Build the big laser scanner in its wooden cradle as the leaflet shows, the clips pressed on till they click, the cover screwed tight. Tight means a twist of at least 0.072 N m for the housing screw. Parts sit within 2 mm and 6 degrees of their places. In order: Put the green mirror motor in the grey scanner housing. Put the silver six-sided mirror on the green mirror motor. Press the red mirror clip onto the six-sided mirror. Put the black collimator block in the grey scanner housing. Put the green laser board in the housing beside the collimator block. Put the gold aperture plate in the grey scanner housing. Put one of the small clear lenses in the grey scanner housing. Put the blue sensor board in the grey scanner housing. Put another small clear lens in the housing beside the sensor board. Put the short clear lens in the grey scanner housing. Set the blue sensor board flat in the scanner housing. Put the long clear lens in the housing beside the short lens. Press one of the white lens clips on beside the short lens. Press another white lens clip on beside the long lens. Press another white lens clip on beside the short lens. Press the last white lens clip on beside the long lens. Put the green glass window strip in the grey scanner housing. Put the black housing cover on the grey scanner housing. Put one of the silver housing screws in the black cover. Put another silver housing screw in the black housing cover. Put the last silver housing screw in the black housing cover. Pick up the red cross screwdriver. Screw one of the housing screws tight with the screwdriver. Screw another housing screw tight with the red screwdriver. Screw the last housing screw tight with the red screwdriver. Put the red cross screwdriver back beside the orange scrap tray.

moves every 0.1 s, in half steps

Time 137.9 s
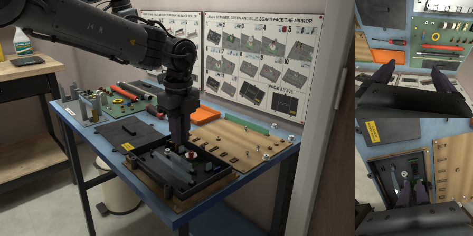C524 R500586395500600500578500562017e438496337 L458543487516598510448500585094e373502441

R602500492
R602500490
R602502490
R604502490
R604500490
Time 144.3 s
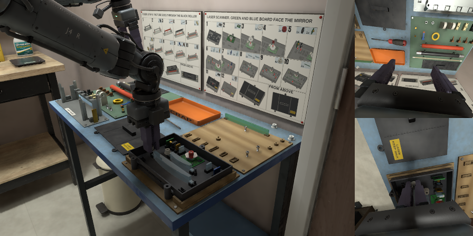C524 R479593397500600500579500561012e436494332 L459543487516598510448500585094e373502441

R500508500
R500510500
R500510500
R500510500
R500508500
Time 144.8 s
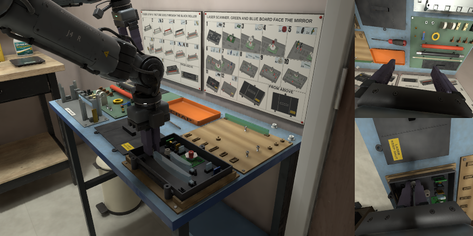C524 R479595397500600500579500561012e436494333 L459543487516598510448500585094e373502441

R500508500
hold
hold
R500500500
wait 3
R500500502500500500515
R500500502500500500505
hold
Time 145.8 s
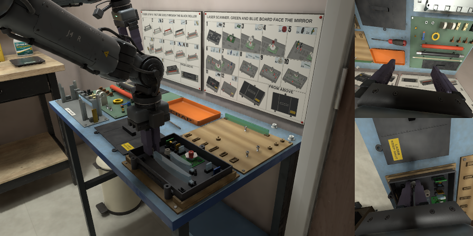C524 R479595397500600500579500561012e436494333 L459543487516598510448500585094e373502441

hold
R500500500
hold
hold
R500498500
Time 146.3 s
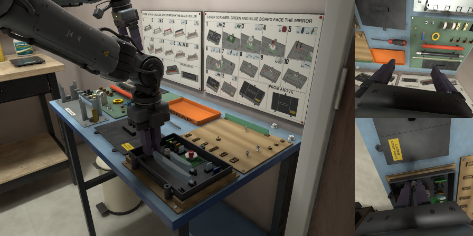C524 R479594398500600500579500561017e436494333 L459543487516598510448500585094e373502441

R500492500
R500480498
R506470501500498500500
R523462504498492498500
R548464509497486496500
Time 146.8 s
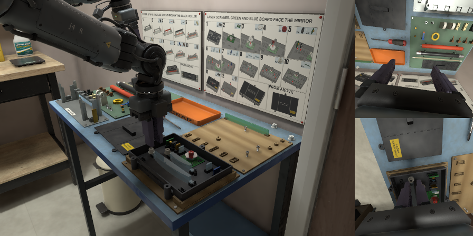C524 R482587398501600499576500565017e438494330 L458543487516598510448500585094e373502441

R577478514497476494500
R596494519497468494500
R606500520497466492500
R604500520497466492500
R604498518497466492500
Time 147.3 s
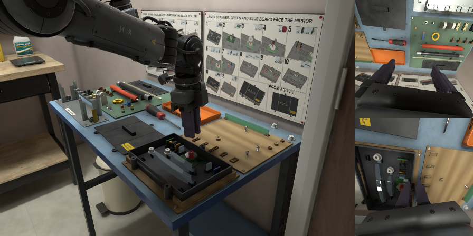C524 R509585403508600498554498584017e452500335 L459543487516598510448500585094e373502441

R604498520497466494500
R602500520497466494500
R605500522499466492500e567512530
R604498520499464492500e571506527
R604498520497466492500e570504534
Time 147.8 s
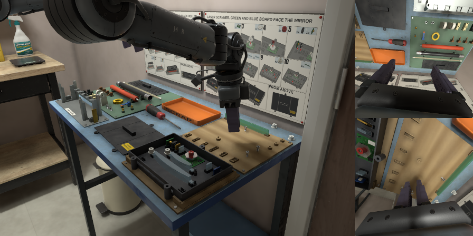C524 R538585409515599499523498597017e469504345 L459543487516598510448500585094e373502441

R603500522497466492500e570500536
R603500522497466492500e574496533
R604498520497466492500e578490532
R602500518499468494500e578486534
R596504519499474494500
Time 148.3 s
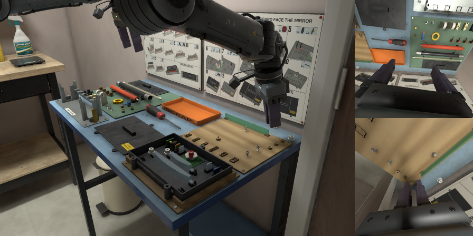C524 R566586415521598502492500600017e490502355 L459543487516598510448500585094e373502441

R584506517499482496500
R559508513500492498500
R533508507
R512506502
hold
